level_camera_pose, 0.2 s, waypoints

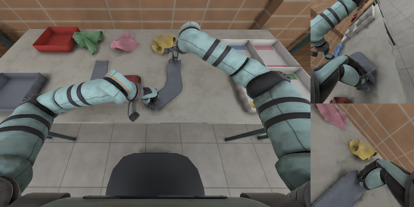R 107 401 474, 0 100 0, 0 0 100, 0, tips 13 36 103, 18 47 105, 3 46 104. L -18 402 208, 0 100 0, -81 0 -59, 0, tips 13 -35 103, 17 -48 105, 3 -46 104. Base. Head 0 49. Camera 446, 0 89 46, 100 0 0
R527600368500600500500500600000t500500500i500500500m500500500 L496600302500600500419500441000t500500500i500500500m500500500 B500500500 E500500

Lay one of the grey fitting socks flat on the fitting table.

R527593368500600500500500600000t501510496i499490496m500499500 L496593301500600500419500441000t501489496i500510496m500502499
